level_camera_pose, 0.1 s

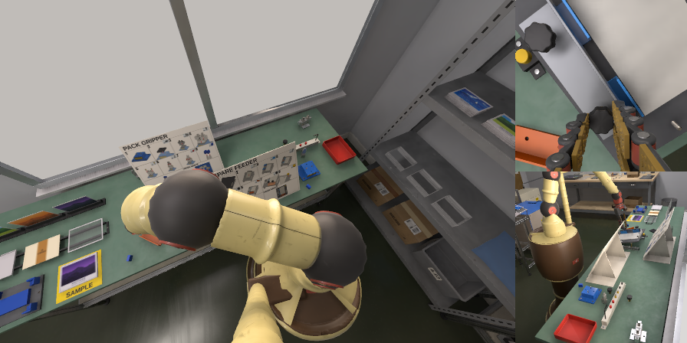R -382 837 185, -9 98 19, 98 11 -14, 26. Base. Camera 947, 0 88 48, 100 -1 0
R404709296491598519598511486026 B500500500

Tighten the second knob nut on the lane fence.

R405709296492598519581518444017
